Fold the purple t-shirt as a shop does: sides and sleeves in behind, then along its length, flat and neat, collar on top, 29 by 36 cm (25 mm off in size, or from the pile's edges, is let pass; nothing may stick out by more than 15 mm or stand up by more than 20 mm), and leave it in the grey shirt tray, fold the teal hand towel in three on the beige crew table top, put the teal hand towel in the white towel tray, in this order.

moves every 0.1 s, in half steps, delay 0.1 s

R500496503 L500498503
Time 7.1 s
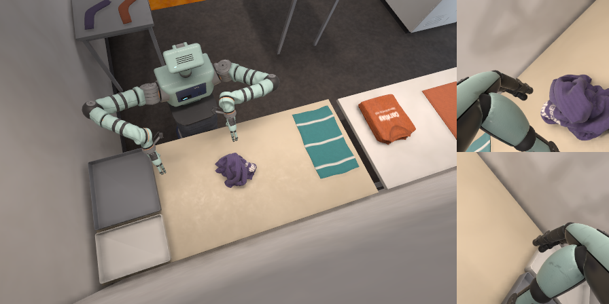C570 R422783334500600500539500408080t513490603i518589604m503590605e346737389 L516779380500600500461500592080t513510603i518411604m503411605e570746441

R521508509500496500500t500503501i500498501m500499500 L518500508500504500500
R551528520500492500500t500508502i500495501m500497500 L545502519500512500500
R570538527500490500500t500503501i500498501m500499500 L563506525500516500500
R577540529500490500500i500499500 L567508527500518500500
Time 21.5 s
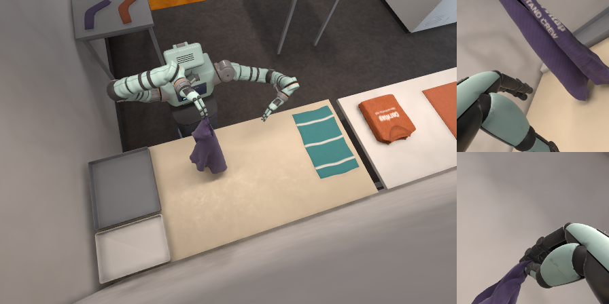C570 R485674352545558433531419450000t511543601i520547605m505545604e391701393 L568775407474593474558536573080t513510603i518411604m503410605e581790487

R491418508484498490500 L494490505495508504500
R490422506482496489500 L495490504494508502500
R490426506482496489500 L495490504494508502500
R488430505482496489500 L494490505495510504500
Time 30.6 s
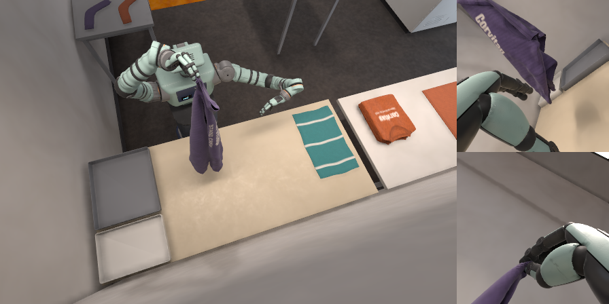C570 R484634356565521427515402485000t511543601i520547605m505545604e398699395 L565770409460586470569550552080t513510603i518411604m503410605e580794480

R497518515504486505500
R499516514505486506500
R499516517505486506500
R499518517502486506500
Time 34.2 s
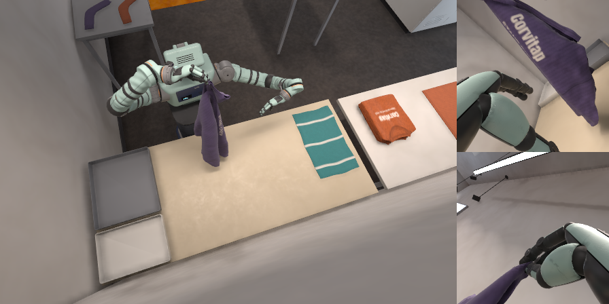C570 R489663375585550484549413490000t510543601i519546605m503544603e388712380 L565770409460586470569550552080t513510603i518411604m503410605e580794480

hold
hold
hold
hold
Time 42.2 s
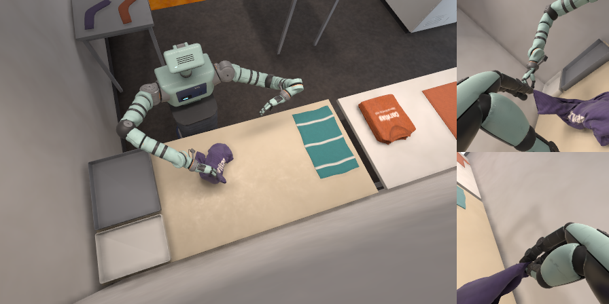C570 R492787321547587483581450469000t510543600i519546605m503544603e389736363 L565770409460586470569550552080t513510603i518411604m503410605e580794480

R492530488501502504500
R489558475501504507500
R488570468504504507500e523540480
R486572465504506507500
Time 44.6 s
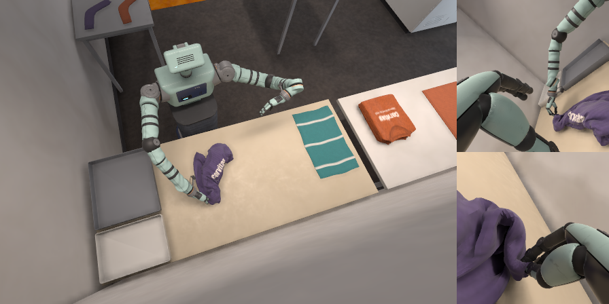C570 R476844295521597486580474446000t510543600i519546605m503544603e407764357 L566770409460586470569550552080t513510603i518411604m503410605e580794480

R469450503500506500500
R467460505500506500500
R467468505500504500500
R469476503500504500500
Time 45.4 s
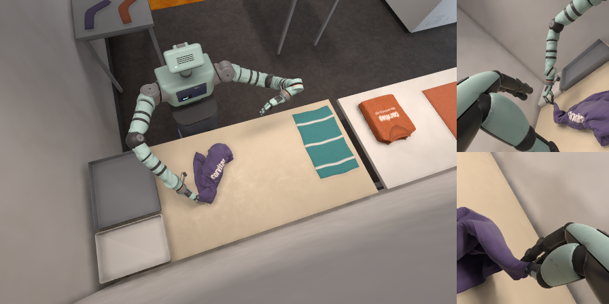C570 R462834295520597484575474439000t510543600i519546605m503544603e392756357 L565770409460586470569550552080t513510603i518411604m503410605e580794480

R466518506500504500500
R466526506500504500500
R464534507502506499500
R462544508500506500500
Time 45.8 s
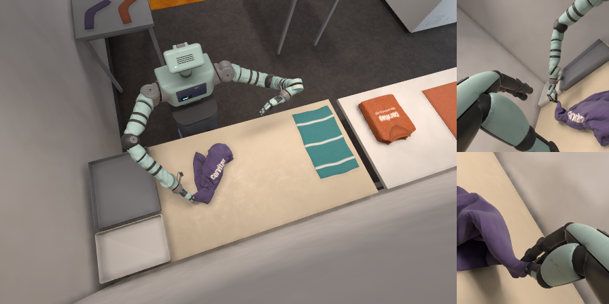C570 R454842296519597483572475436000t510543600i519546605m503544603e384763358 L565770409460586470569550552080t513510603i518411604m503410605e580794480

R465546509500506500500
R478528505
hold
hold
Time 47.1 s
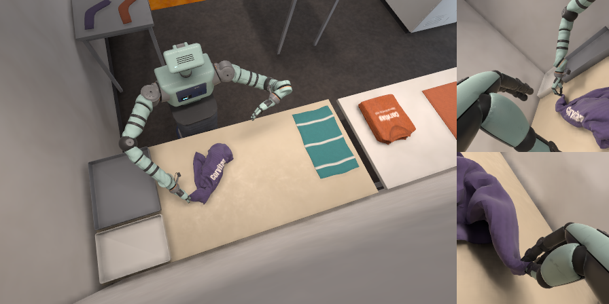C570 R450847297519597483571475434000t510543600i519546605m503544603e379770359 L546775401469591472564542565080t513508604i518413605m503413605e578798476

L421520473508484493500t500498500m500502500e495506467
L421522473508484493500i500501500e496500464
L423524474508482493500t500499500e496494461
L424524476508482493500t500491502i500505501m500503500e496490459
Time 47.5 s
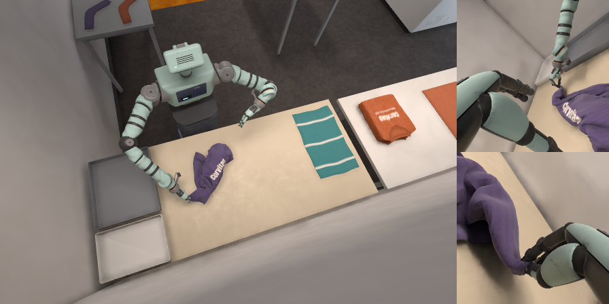C570 R450847297519597483571475434000t510543600i519546605m503544603e379770359 L532780396477594475558534574080t513507604i518415605m503414605e578797469

L424526476508484493500t500500501i500502500e494488450
L427528476508484493500t500496501i500504501m500503500e490488443
L428528477508482493500t500488502i500510501m500506500e486488438
L430528476508482493500t500499500i500500499m500501500
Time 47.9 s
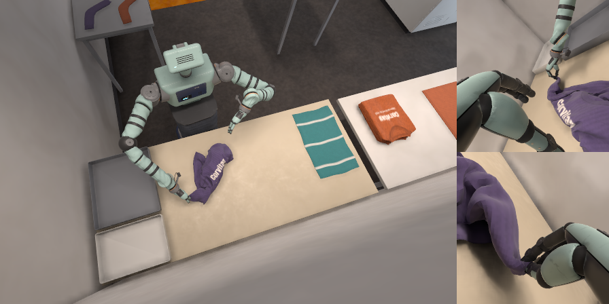C570 R450847297519597483571475434000t510543600i519546605m503544603e379770359 L514788389486597479548525584068t513500606i518421606m503418605e576794456

L431530478508484493500t500495501i500503500m500503500
L432532479508484493500t500508498i500496499m500499500
L432532479506486495500t500503499i500499500m500501500e460498426
L433532481506490498500t500494500i500505500m500504500e454508431
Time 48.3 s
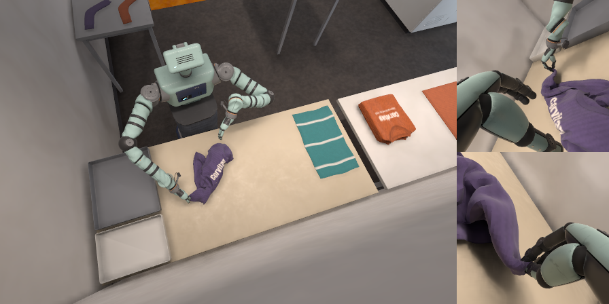C570 R450847297519597483571475434000t510543600i519546605m503544603e379770359 L499795384493599484538517591068t513501606i518421606m504420605e570790440

L436534481506492498500t500503499i500500499m500502500e452512441
L438538482506492498500t500500499i500500499e449514446
L439540484506492498500i500500499m500501500e448518452
L440542485506492498500t500498499i500501500e447520456
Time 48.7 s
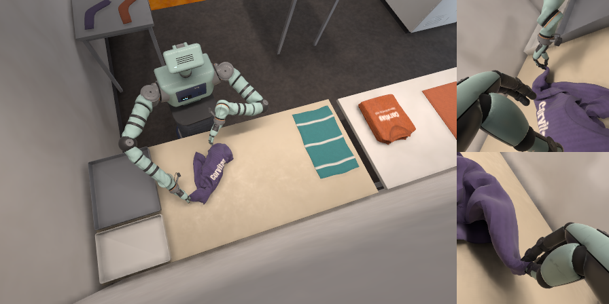C570 R450847297519597483571475434000t510543600i519546605m503544603e379770359 L485804379496599490533511594064t513500605i518423605m504422605e559793428

L441546487506492498500t500497499i500502500m500503500e448522463
L443546488506494498500t500494501i500507501m500503500e446524467
L444548490507494499500t500484500i500514500m500507500e445526473
L446550489507492499500t500496500i500502500m500501500e445528479
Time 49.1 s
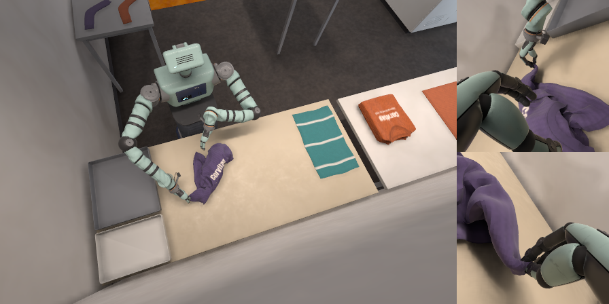C570 R450847297519597483571475434000t510543600i519546605m503544603e379770359 L473814376498600494528506596056t513495605i518427606m504425605e547797420

L447550490506492498500t500489499i500505500m500504500
L448552492506492498500t500505500i500495500m499500500
L461540494504494499500t500505500m500501500
L483518499m500499500
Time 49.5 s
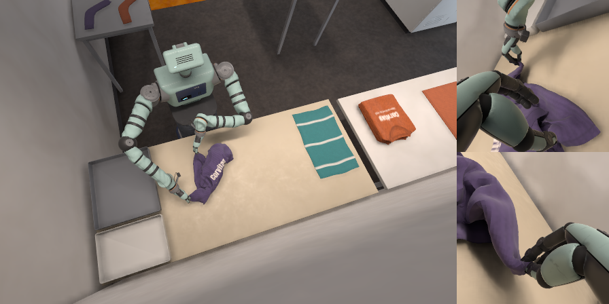C570 R450847297519597483571475434000t510543600i519546605m503544603e379770359 L461827373500600500522500598048t513490605i518430606m503429605e536802416

hold
hold
L501496504
hold
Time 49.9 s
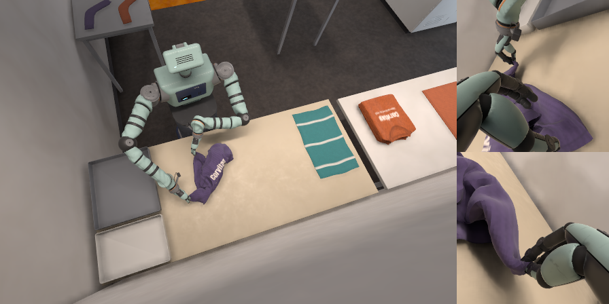C570 R450847297519597483571475434000t510543600i519546605m503544603e379770359 L461827373500600500522500598052t513493605i518428605m503428605e535803416

L500514503500494500500i500501500m500501500
L498544501500486500500
L500562503500480500500t500498500
L500562503500478500500t500492500i500504500m500502500
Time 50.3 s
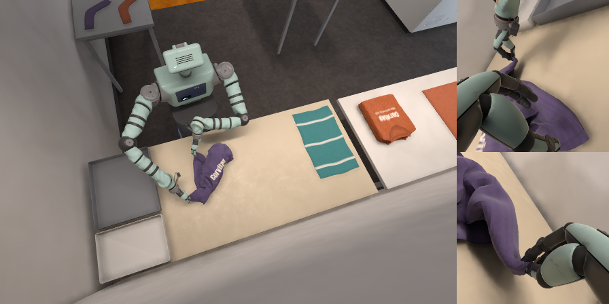C570 R450847297519597483571475434000t510543600i519546605m503544603e379770359 L460836373500600500513500599051t513493605i518429605m503429605e533808418

L500554503500478500500t500499500i500501500m500501500
L498546504497478500500t500493500i500506500m500504500
L500538503497482500500t500502500i500499500m500501500
L503534503500488500500
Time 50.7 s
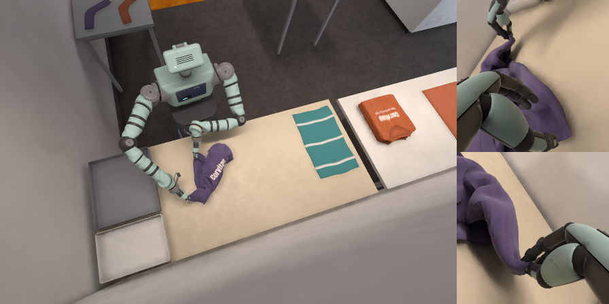C570 R450847297519597483571475434000t510543600i519546605m503544603e379770359 L460848373500600500497500600043t513488605i518433605m503431605e530814421

L501528504500494500500m500499500
L500524503500496500500
L501518502500496500500
L501514502498496501500
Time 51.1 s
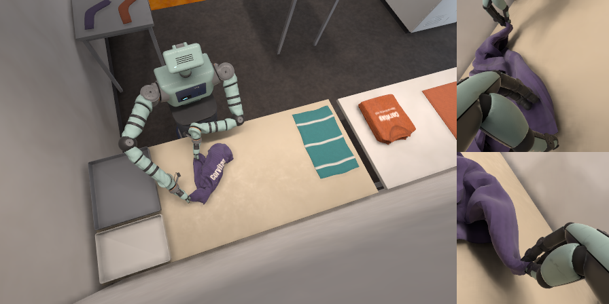C570 R450847297519597483571475434000t510543600i519546605m503544603e379770359 L460854373500600500492500600047t513491605i518430605m503431605e528817423

L500506503498496501500
L501500504
hold
hold
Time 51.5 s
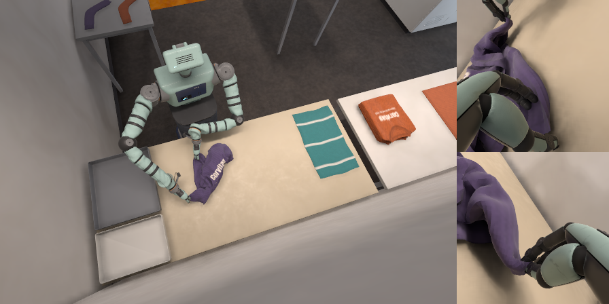C570 R450847297519597483571475434000t510543600i519546605m503544603e379770359 L460855373500600499490501600048t513491605i518430605m503430605e528818424

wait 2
Lt500498500i500503500m500503500
Lt500495500m500501500
Lt501486498i500509499m500505499
Lt500497500i500502500m500501500
Lt500491499i500508500m500505500
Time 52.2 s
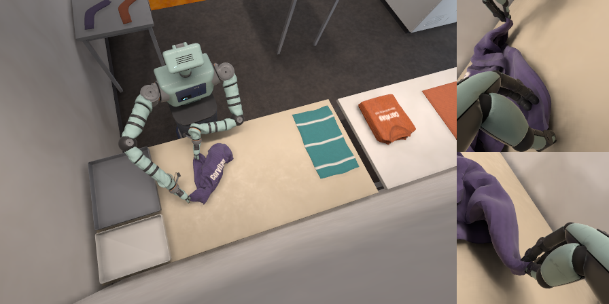C570 R450847297519597483571475434000t510543600i519546605m503544603e379770359 L460855373500600499490501600035t513482604i518435605m503433604e528818424

Lt501484496i500513498m500508499
Lt502478493i499516496m500510498
Lt502479493i499516496m500510498
Lt500491497i500508498
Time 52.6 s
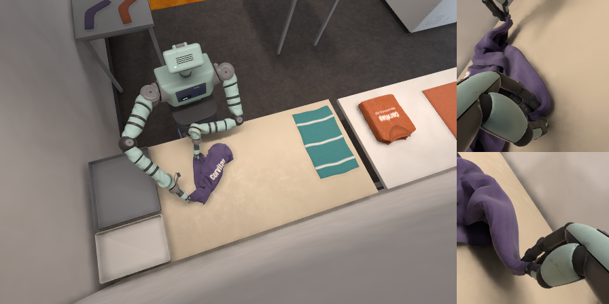C570 R450847297519597483571475434000t510543600i519546605m503544603e379770359 L460855373500600500491500600005t515464599i517449602m503443603e528818424

Lt499500501i500502500m500504500
Lt499501501i500502500m500502501
Lt499501501
Lt500499500i500503500m500502500
Lt501491497i500508498m500505499
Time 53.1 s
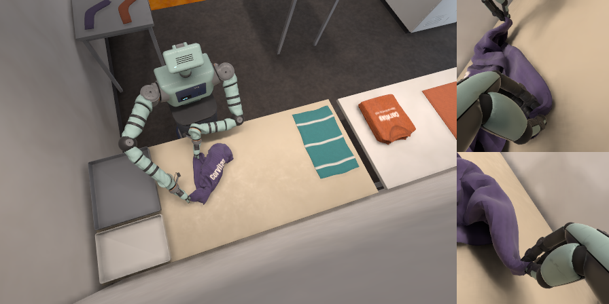C570 R450847297519597483571475434000t510543600i519546605m503544603e379770359 L460855373500600500491500600005t514466601i517450603m503447604e528818424

Lt501487495i500510497m500506499
Lt503479489i500516493m500508497
Lt503477487i499518492m501508497
Lt502477487i498519492m501508497
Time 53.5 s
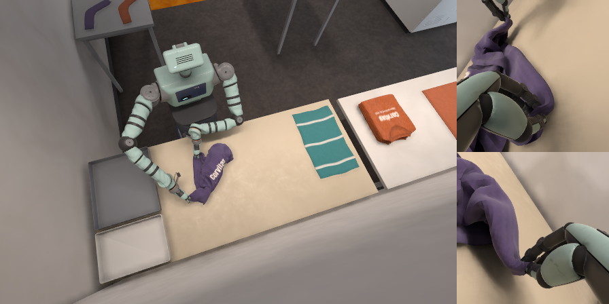C570 R450847297519597483571475434000t510543600i519546605m503544603e379770359 L460855373500600500491500600000t514462600i522453603m504452603e528818424

Li495517492
Lt503478488i496518492m500509497
Lt505477487i498519491
hold
L501498502t505476486i498520490m500510496
hold
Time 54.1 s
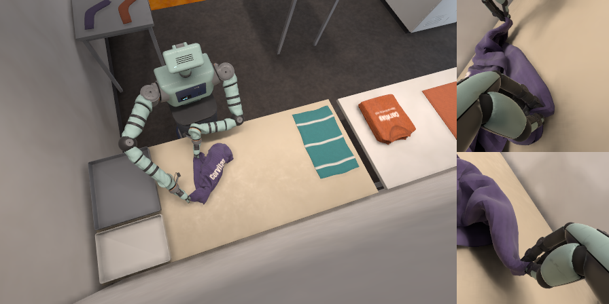C570 R450847297519597483571475434000t510543600i519546605m503544603e379770359 L460855373500600500491500600000t513462601i519453604m503452604e528818424

hold
Lt505475486i498520490
hold
Li498521489m502510495
hold
Lt506475485
hold
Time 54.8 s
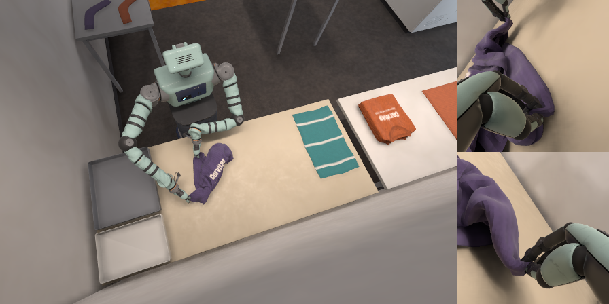C570 R450847297519597483571475434000t510543600i519546605m503544603e379770359 L460855373500600500491500600000t512462601i518453605m503453604e528818424

L503494503
L508472501
L517450498e514480488
L521442500
L520440499
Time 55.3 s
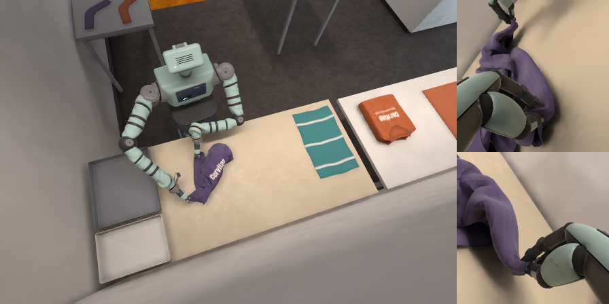C570 R450847297519597483571475434000t510543600i519546605m503544603e379770359 L463848373500600500491500600000t512462601i518453605m503453604e531815422

L520440499
L520442499
L520442499
L518446500
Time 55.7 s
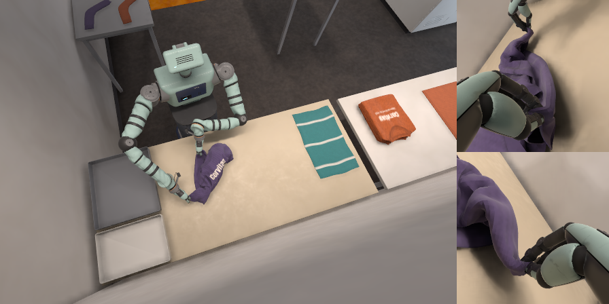C570 R450847297519597483571475434000t510543600i519546605m503544603e379770359 L467835372500600500491500600000t512462601i518453605m503453604e533811420

L511468501
L504488502
hold
hold
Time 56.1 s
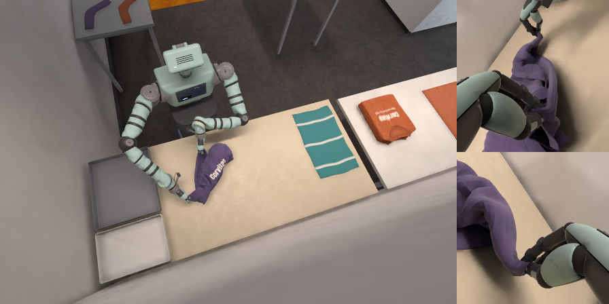C570 R450847297519597483571475434000t510543600i519546605m503544603e379770359 L469830372500600500491500600000t512462601i518453605m503453604e534809419

hold
hold
L503498503
L504498505
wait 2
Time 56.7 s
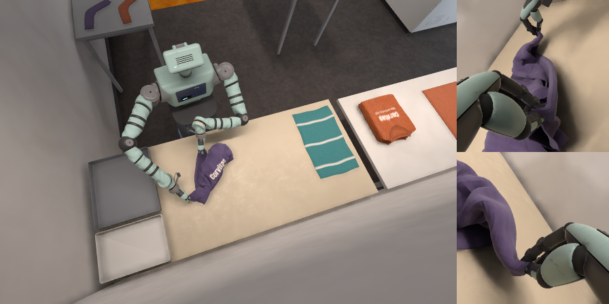C570 R450847297519597483571475434000t510543600i519546605m503544603e379770359 L469830372500600500491500600000t512462601i518453605m503453604e534809419

R501490504 L500494503
R499462511496500498500 L500482503499502498500
R496430520493500495500 L503466503497504500500
R494416524493502492500 L503460503496504501500
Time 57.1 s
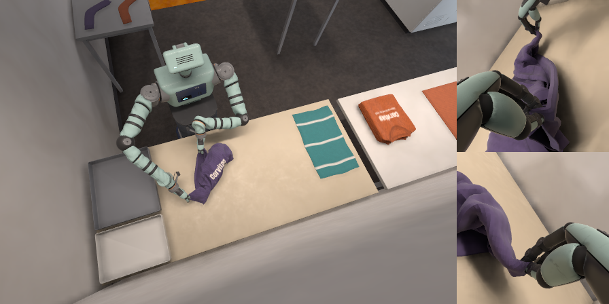C570 R449840298520596480570472435000t510543600i519546605m503544603e374766361 L469827372500600499492501600000t512462601i518453605m503453604e535807418

R495416522493502492500 L503458503494504500500
R497416521493500492500 L504458505494504500500
R496418520495500494500 L505458503
R496418520495500494500 L506458500497502500500
